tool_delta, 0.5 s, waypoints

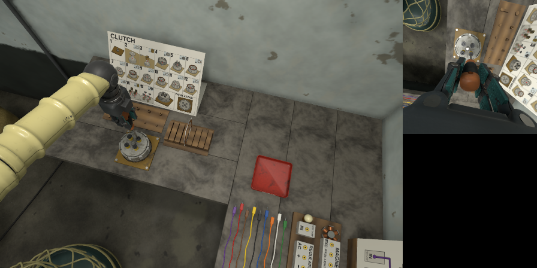R -261 795 409, 3 100 -2, 37 1 93, 31. Base. Camera 1071, 0 91 40, 100 0 0

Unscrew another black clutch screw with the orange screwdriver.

R499501509500500494470 B500500500
